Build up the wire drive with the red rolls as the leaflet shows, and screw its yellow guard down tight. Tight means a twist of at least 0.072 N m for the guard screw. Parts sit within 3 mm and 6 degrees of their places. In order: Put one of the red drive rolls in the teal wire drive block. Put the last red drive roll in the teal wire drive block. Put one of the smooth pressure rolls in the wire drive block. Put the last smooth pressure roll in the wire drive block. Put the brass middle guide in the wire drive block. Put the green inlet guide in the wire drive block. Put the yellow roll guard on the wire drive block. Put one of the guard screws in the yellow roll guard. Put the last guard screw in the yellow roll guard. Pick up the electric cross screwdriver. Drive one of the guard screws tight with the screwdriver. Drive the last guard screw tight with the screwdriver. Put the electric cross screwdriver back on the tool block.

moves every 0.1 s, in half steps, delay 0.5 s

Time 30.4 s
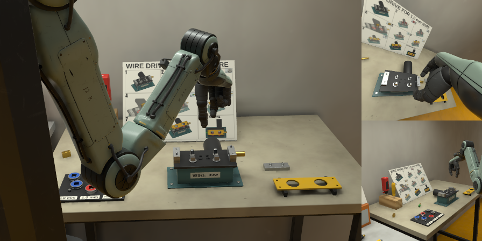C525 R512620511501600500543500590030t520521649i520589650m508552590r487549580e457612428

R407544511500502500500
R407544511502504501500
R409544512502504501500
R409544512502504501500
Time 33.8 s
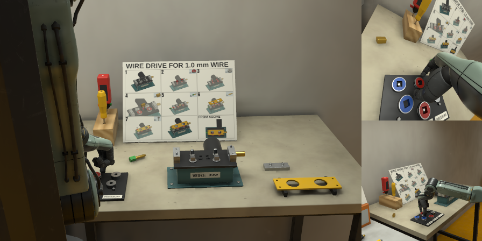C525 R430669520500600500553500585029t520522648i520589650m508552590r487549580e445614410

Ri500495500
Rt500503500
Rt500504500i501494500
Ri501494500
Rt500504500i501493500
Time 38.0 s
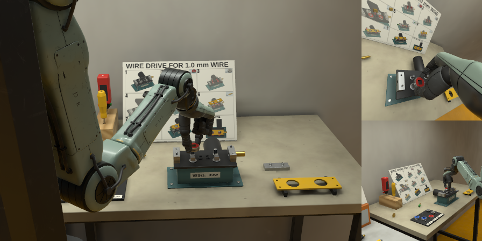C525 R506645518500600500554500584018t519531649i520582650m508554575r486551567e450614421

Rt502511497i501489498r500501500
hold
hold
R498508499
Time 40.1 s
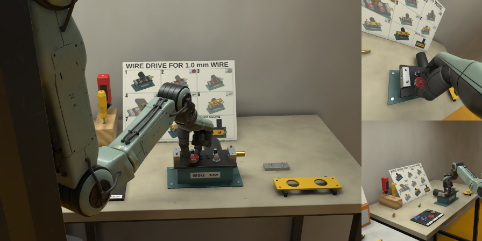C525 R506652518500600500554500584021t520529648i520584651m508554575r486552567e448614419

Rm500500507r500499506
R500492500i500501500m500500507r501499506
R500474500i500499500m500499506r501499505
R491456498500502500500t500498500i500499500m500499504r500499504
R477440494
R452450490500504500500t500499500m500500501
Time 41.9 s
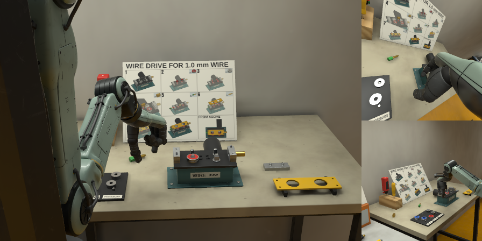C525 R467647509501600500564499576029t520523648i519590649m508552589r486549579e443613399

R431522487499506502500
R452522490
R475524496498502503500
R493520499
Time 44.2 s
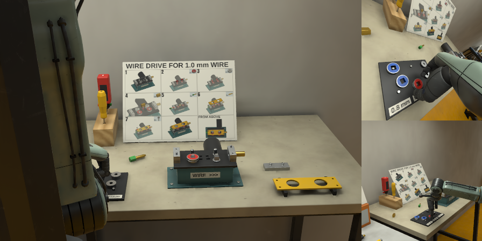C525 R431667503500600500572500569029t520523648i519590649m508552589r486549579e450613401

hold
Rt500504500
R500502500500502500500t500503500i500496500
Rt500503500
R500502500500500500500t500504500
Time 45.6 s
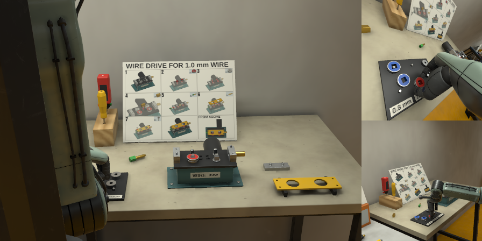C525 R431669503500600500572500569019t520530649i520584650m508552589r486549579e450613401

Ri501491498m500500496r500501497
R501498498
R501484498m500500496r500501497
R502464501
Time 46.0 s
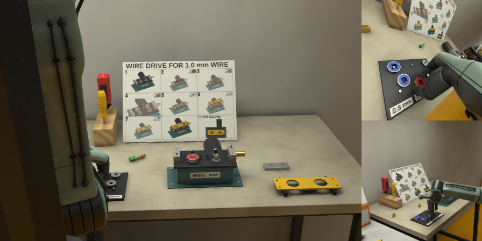C525 R431669503500600500572500569017t520531648i520583650m508552585r486549575e450613401

R513440503m500501497r500501497
R529426505
R557438509
R584456513m500501499r500501499
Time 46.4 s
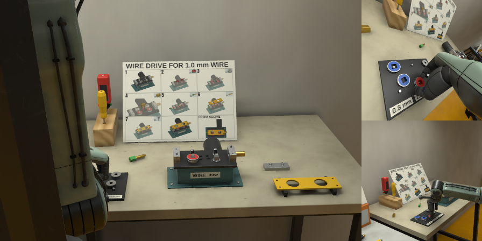C525 R431668502500600500572500569017t519532648i520583650m508552580r486550572e450613401

R596470514
R597476515
R599478514
R599480514
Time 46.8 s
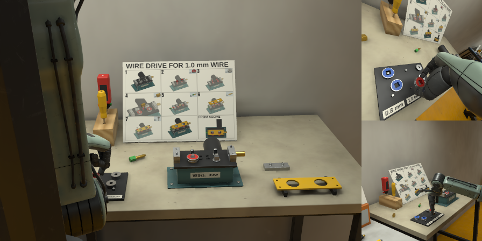C525 R435655504500600500572500569017t519531648i520583650m508553577r486551569e448613401

R599480517
R599478517
R599478517
R599478517501502498500
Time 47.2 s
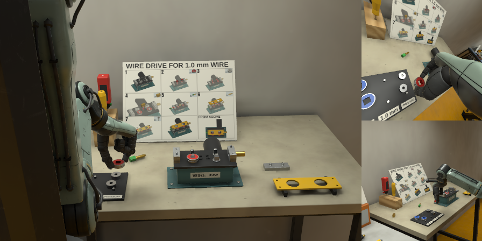C525 R457648507499600500572501569018t519532648i520583650m508554576r486552568e444614401

R600478515
R600478515
R599478517
R597480515
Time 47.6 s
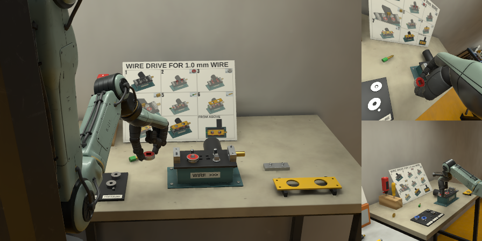C525 R479644510499600500572501569018t519532648i520583650m508554576r486552568e443614408

R596488514
R590498515
R563522511
R533544506
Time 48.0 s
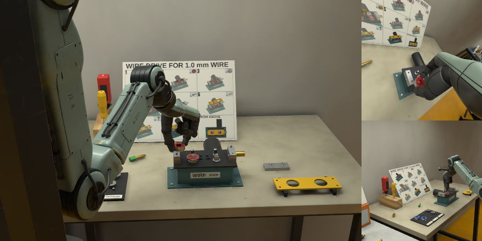C525 R501639514499600500572501569018t519531648i520583650m508554576r486552568e448614420

R510542503
R500528500
R497514500
R497506500
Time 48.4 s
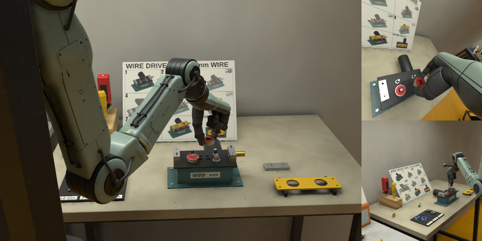C525 R521638518499600500573501569018t519532648i520583650m508554576r486552568e456612429

hold
hold
hold
hold
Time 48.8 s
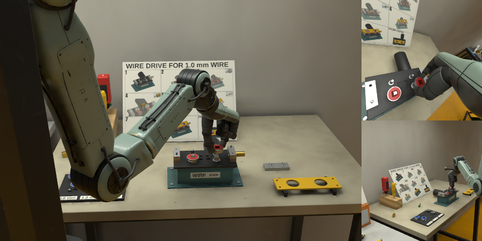C525 R524646518499600500573501569018t519532648i520583650m508554576r486552568e456612428

hold
R500508500
R500516500500502500500
R500520500
R498520499
R498520499
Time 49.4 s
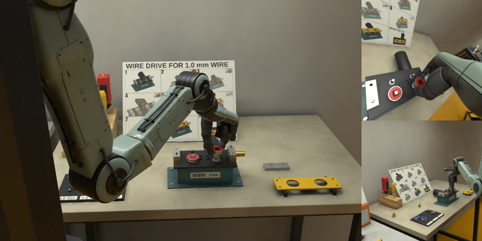C525 R524646518500600500573500569018t519532648i520583650m508554576r486552568e455612428

R500516500
R500508500
R500502500
hold
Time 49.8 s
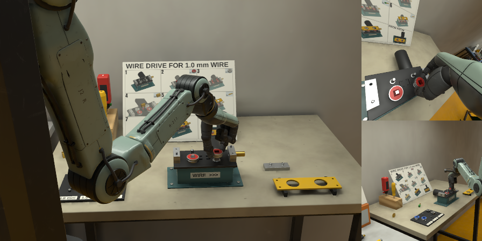C525 R524650518499600500573500568018t519532648i520583650m508554576r486552568e455613427

hold
Rt501505499i501495499
Rt500501500i500500501
Rt500499500i500501500
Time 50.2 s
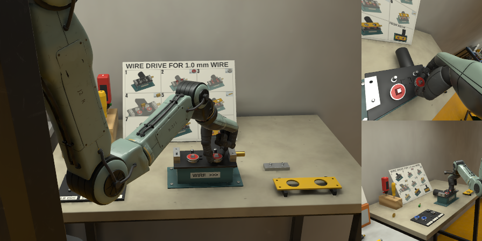C525 R524652518500600500573500568018t519532648i520583650m508554576r486552568e454613427

R500502500
Rt500499500i500501499
Rt500499500
Rt500496500i500503500
hold
Rt500496500m500499504r500499503
Rm500498508r500499506
R500490500m500498509r500499506
R500472500m500500507r500499506
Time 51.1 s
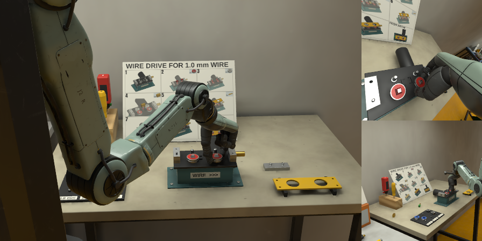C525 R524653518500600500573500568021t519529649i520585649m508554576r486552568e454613427

R494450501m500500505r500498505
R484430500m500500504r500498504
R459434501i499501500r500499503
R426462503t501504500i500497500m499500500r500500501
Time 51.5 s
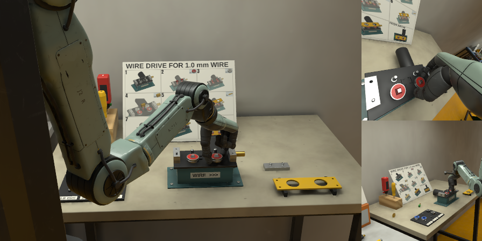C525 R524653518499600500573500568026t519525649i520587650m508552582r486551572e454613427

R406494503t500501500i500500501m499500500r500500501
R399516502t500502500i500499500
R401526503t500499500
R401528503
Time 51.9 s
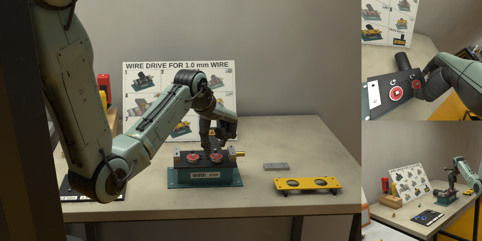C525 R521640518500600501573500568026t519525649i520588650m508552589r486548579e455613428

R402528502
R404528503
R401528503
R401528503
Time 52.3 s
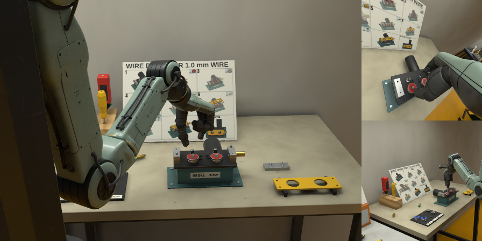C525 R501640518500600500573500568023t519527649i520587650m508552589r486548580e447614420

R404528503
R406528503
R415526502
R432526502
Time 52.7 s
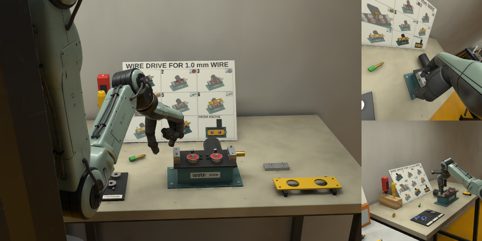C525 R479646519500600500574500568024t519526649i520587650m508552589r486548580e444614413

R455526503499498502500
R479524501
R494518501
hold
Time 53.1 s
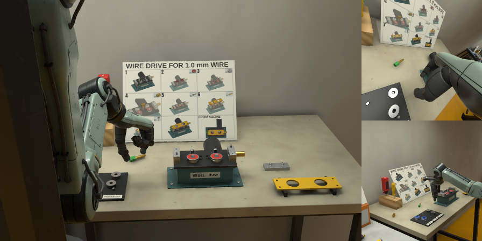C525 R457652519501600500573499568024t519526649i520587650m508552589r486548580e444614411

hold
R500500500
hold
hold
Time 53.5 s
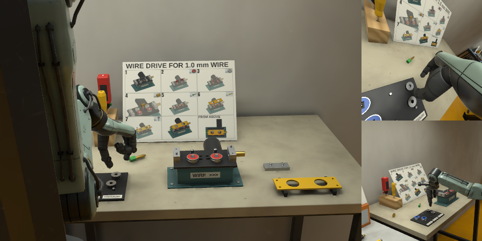C525 R449657519501600500573500568024t519526649i520587650m508552589r486548580e444614412

hold
hold
R496510502
R491522505
R489528507
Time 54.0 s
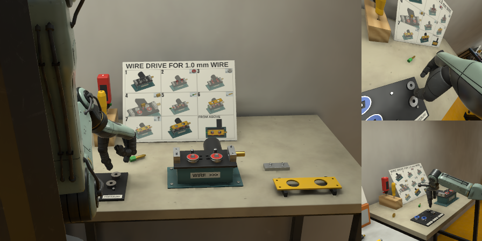C525 R449658519500600500573500568024t519526649i520587650m508552589r486548580e444614411

R491530505
R495530503
R499528502
R500522500
R500516500
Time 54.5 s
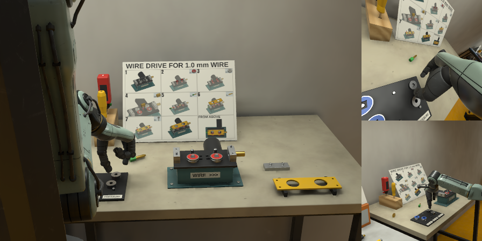C525 R447662520500600500573500568024t519526649i520587650m508552589r486548580e444614412

R500508500
hold
hold
Rt500501500
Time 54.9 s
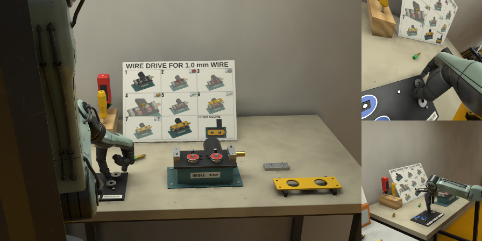C525 R446668521500600500573500568024t519526649i520587650m508552589r486548580e444614412

Rt500504500i500496500
hold
Rt500504500
Rt500504500i500496500
Ri500496500
Rt500504500i500495500
Rt500504500i501495500
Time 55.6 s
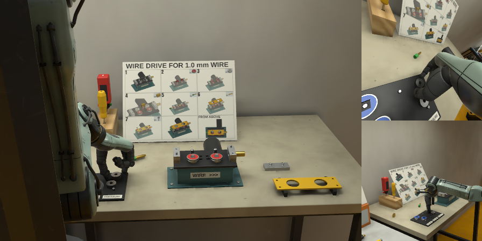C525 R446669521500600500573500568021t520528649i520586650m507552589r486548580e444614412

Rt500499500i501495500
Ri501494500
Ri500494500
Ri500494500
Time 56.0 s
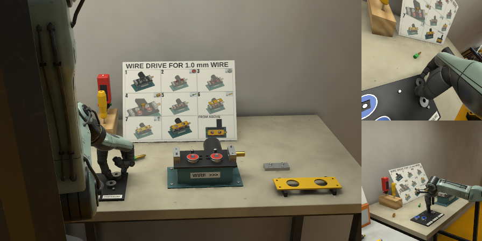C525 R446669521500600500573500568016t520532649i520583650m507552589r486548580e444614412

Rt500502500i500497499
Rt501506499i501494498m500501499r500500499
Rt501510498i502491497m501500497r500500496
Rt501511497i502489497m501500496
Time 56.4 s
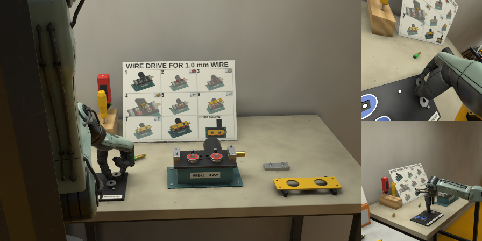C525 R447669521500600500573500568015t519531649i521579651m507552589r486548580e444614412

Rm500500496r500500496
Rm500500496r500500497
Rm500500496r500500497
Rm500500496r500501497
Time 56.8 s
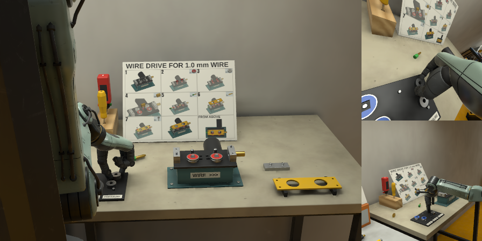C525 R447669521500600500573500568013t520532649i521576650m508553588r486548578e444614412

Rm500500496r500501497
R498500499
R498486499m500500497r500501497
R502466501
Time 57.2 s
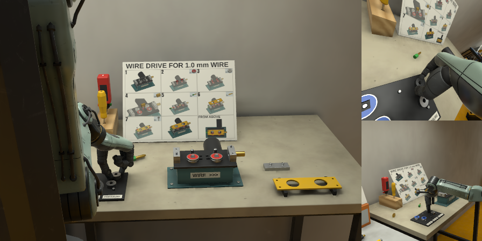C525 R447669521500600500573500568012t520533648i521576650m508552582r486548573e444614412

R512442501500502500500m500501498r500501498
R527428501500504500500
R553436504500506500500m500501499r500501499
R578450508500508500500
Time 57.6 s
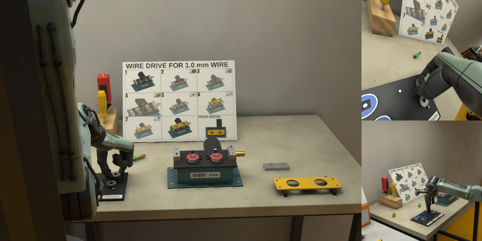C525 R446668520500600500573500568012t520533648i521576650m508553578r486550570e444614412

R589464509498510499500
R594472510498510499500
R596476507501510498500
R596476507501510498500
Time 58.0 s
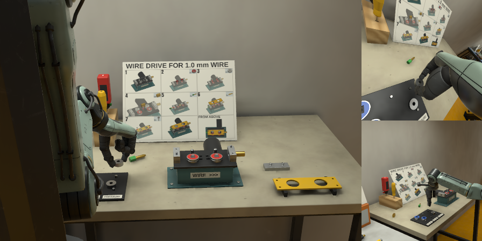C525 R453654521500600500575500566013t520533648i521576650m508554576r486551568e444614414

R596476507500512497500
R595476509500512497500
R592476509500510497500
R585480508501510498500
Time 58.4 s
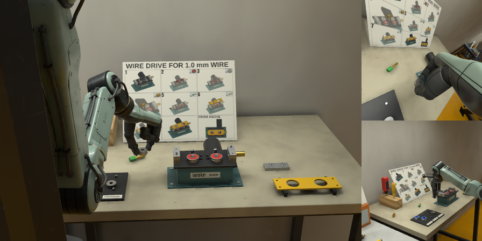C525 R474647523499600500579500561013t520533648i521576650m508554576r486551568e445614419

R569498506501510498500
R549516503500508497500
R524524501498506499500
R506522502
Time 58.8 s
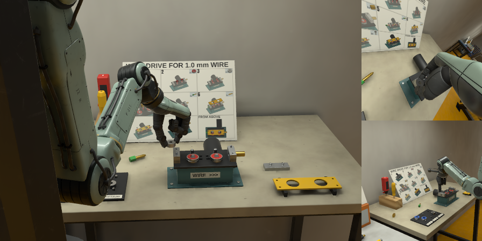C525 R495642525500600500584500554013t520533648i521576650m508554576r486551568e448613427

R499512502501502498500
hold
hold
hold
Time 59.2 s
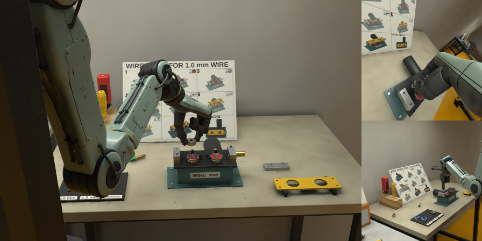C525 R506644526499600500587501549013t520533648i521576650m508554576r486551568e452612431

hold
hold
hold
R500508500
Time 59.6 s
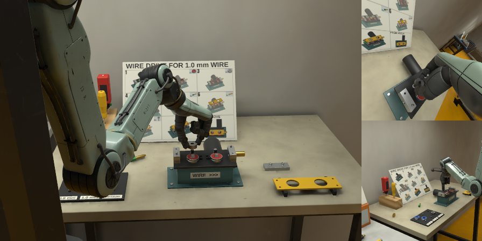C525 R506646526500600500588500548013t520533648i521576650m508554576r486551568e451612431

R498518499
R498522499
R500522500
R500520500
R500516500
R500508500
